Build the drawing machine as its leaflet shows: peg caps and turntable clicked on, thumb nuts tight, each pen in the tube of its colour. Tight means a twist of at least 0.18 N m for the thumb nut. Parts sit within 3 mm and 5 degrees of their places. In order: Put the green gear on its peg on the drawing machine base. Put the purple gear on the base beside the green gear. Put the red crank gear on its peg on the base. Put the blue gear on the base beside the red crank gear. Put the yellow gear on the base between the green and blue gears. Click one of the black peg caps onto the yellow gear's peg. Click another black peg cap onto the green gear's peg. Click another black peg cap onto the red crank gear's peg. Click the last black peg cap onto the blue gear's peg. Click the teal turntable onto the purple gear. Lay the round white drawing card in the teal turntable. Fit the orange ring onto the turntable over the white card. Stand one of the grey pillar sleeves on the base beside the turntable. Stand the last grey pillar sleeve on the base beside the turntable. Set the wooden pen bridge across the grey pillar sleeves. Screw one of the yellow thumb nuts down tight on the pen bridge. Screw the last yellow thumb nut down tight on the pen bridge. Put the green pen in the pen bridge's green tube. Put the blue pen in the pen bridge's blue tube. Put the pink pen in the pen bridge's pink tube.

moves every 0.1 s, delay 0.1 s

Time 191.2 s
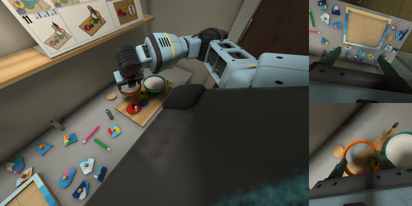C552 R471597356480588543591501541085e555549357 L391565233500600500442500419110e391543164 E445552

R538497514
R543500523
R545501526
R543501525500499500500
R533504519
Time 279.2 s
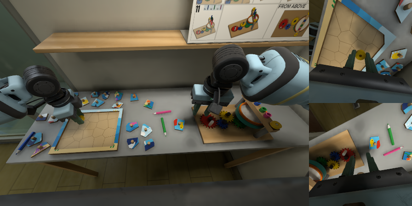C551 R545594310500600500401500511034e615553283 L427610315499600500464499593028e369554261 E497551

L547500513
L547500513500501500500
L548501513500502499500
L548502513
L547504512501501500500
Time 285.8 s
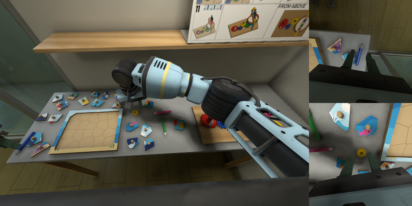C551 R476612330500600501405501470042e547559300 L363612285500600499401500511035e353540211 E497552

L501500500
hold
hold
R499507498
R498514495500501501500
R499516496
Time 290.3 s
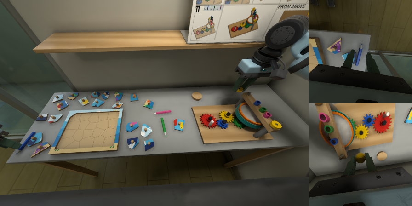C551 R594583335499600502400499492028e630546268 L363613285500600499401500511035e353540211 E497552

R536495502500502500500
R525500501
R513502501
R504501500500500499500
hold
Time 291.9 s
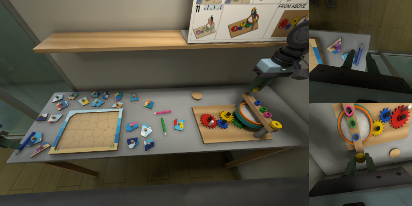C551 R606585335499600503400499494028e634545263 L363612285500600499401500511035e353540211 E497552

R500506500
R500505500
R500505500
R500505500
R500505500
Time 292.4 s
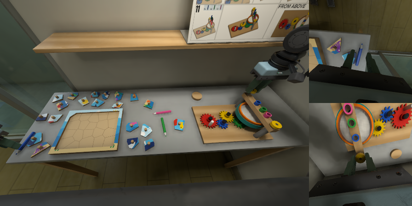C551 R606588335499600503400499494028e634546263 L363612285500600499401500511035e353540211 E497552

R500506500
R500506500
R500505500
R500504500
hold
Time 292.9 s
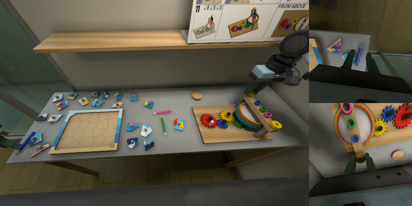C551 R606591335499600503400499494028e634547263 L363612285500600499401500511035e353540211 E497552

hold
R500501500500521501500
R500501500499541501500
R500501500499549501500
R500501500500550501500e501499498
R500501500500550501500
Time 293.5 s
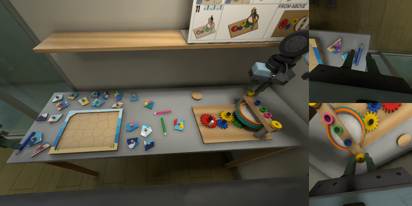C551 R606591335499600502418498558028e634548263 L363613285500600499401500511035e353540211 E497552

R500501500500549501500
R500501500500549501500
R500501500500548501500e501498499
R500501500500549501500
R500501500500550501500
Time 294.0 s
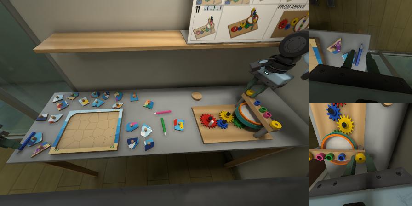C551 R606591335499600503496497600028e634547263 L363613285500600499401500511035e353540211 E497552

R500501500500550501500
R500501500500546501500
R500501500500528501500
R500501500500510500500
hold
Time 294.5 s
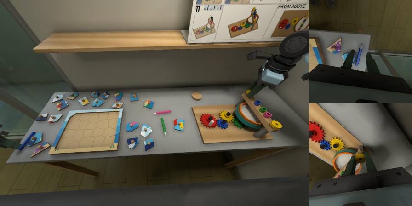C551 R606591335499600503556498583028e634548263 L363612285500600499401500511035e353540211 E497552

hold
R500501500499500500515
R500501500499500500507
R500500500500499500500
hold
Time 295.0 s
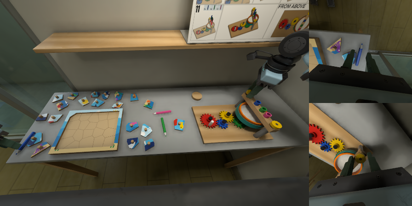C551 R606591335499600503556498583035e634548263 L363612285500600499401500511035e353540211 E497552

R500499500500496500500
R500500500500478500500
R500500500500458499500e500498500
R500500500500449499500
R500499500500447499500
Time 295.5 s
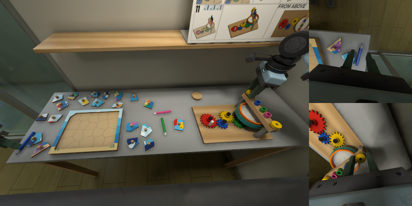C551 R606592335499600503508497600035e634548263 L363613285500600499401500511035e353540211 E497551

R500500500500447499500e500498501
R500500501500447499500
R500500500501447499500
R500500500501447499500
R500500500500448499500e500497500
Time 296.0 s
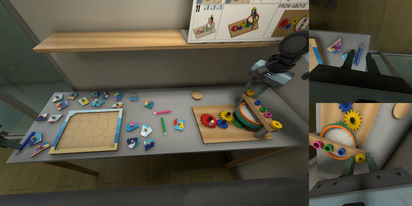C551 R606591335499600503420498560035e634548263 L363612285500600499401500511035e353540211 E497552

R500500500500448498500
R500500500500447498500
R500501500500447499500
R500500500500447499500
R500500500500447498500e501496499
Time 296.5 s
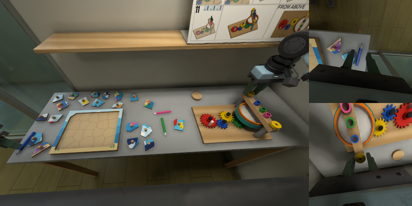C551 R606592335499600504403500475035e634548263 L363613285500600499401500511035e353540211 E497552

R500500500500447498500
R500499500500447499500
R500500500500447499500
R500501500500447499500
R500500500500447499500
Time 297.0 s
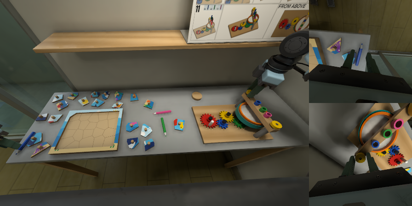C551 R606591335499600504469503405035e634547262 L363612285500600499401500511035e353540211 E497552

R499499500501447499500e501496499
R500500500501447499500
R500500500500447498500
R500500500500447498500
R499500501500447499500
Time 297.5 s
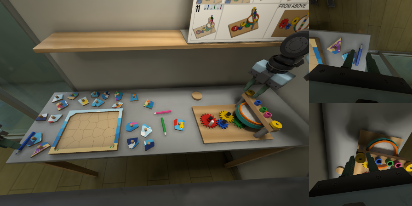C551 R606591335499600504563503422035e634546262 L363612285500600499401500511035e353540211 E497552

R500500500500447499500
R500500500500451499500e500497500
R500500500500469499500
R500500500501489500500
hold
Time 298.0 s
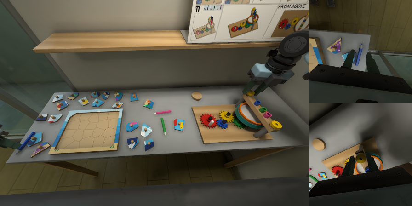C551 R606591335499600503599501489035e634546263 L363612285500600499401500511035e353540211 E497551

hold
R500500500498500500465
R500500501497504499500
R500500501498522500500
R500500501499542500500
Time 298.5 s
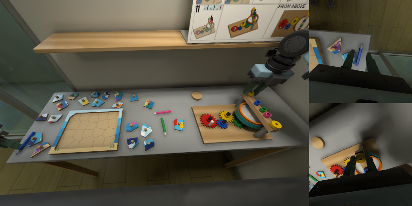C551 R606591335499600501599501483029e633546264 L363612285500600499401500511035e353540211 E497552

R500500501500552500500
R499500501500554500500e500499500
R499500501500554500500
R499500501500554500500
R500500501500554500500
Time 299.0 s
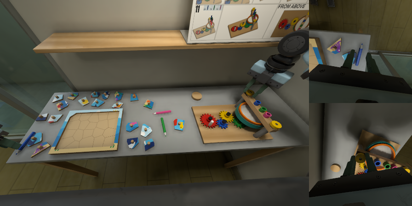C551 R606591335499600501541501409029e633547264 L363612285500600499401500511035e353540211 E497552

R500500501500553500500e500499500
R500500501500553500500
R499500501500554500500
R499500501500554500500
R499500501500553500500e500500500
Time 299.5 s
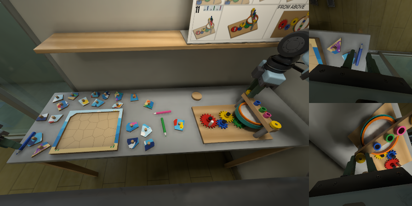C551 R606592335499600501437501422029e633548264 L363613285500600499401500511035e353540211 E497552

R500500501500554500500
R500500501500554500500
R499500501500554500500e499498502
R499500501500554500500
R499500501500553501500
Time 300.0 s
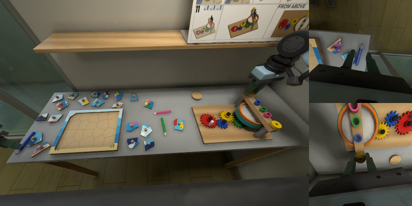C551 R606592335500600501401500512029e633547264 L363612285500600499401500511035e353540211 E497552

R499500501500553500500
R499500501500553500500
R499500501500553500500e500499500
R499500501500553500500
R499500501500554500500
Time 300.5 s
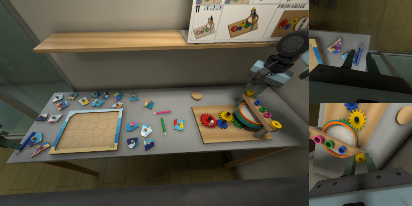C551 R606591335500600501447499585029e633547264 L363612285500600499401500511035e353540211 E497552

R499500501500554500500
R499500501500551500500
R499500501500538500500e500498500
R499500501500525500500
R499500501500519500500
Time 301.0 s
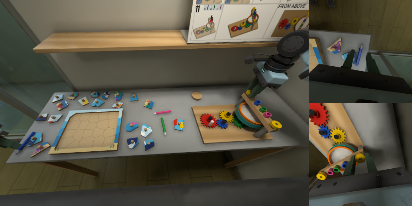C551 R606592335500600500530500595029e633548264 L363612285500600500401500511035e353540211 E497552

R499500501500517500500
R499500501500517500500
R499500501500516500500
R499500501500510500500
hold
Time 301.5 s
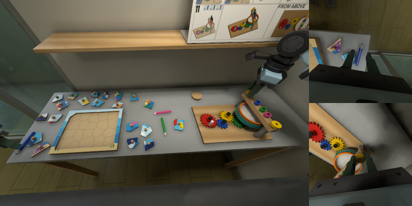C551 R606592335500600500558500581029e633548264 L363612285500600499401500511035e353540211 E497552

hold
R499500501500500500515
R499500501500500500506
hold
hold
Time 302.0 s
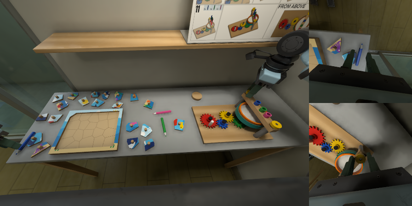C551 R606591336500600500560500580035e633548264 L363613285500600499401500511035e353540211 E497552

R501500500500496500500
R501500500500477500500
R500500500500458501500
R499500500500448501500e501498498
R500500500500447500500
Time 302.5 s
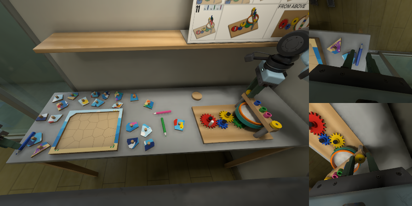C551 R606592336499600500511500599035e633548264 L363613285500600499401500511035e353540211 E497552

R500499500500447500500
R500500500500447501500
R500500500500447501500e500497501
R500500500500447500500
R500500500500447500500
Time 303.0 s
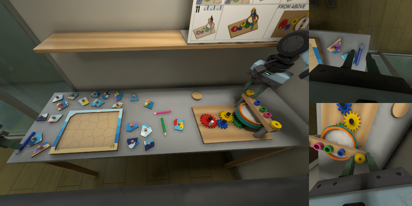C551 R606591336499600500429499570035e633547264 L363613285500600499401500511035e353540211 E497552

R500500500500446500500
R500500500500447500500
R500500500500447500500e500498500
R500500500500447500500
R500500500500447500500
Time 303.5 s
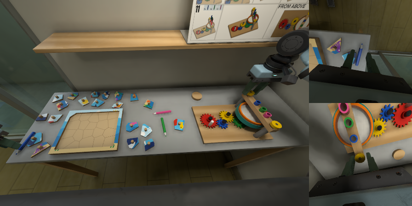C551 R606592336500600500403500477035e633547265 L363613285500600499401500511035e353540211 E497552

R500500500500447500500
R500500500500446501500e500497501
R500500500499447500500
R501500500500448500500
R500500500500447500500
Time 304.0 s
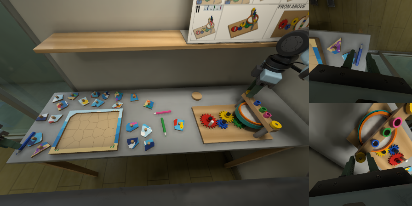C551 R606592336500600500476500403035e633547265 L363613285500600499401500511035e353540211 E497552

R500500500500446500500
R500500500500446501500e500497501
R500500500500447501500
R500499500500448500500
R499500500500447500500
